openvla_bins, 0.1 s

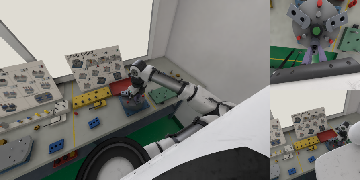R 15 49 585, 0 66 75, 70 -53 47, 21. Base. Head -26 49. Camera 1448, 0 -66 -75

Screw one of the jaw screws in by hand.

128 128 128 128 128 128 48 128 128 128 128 128
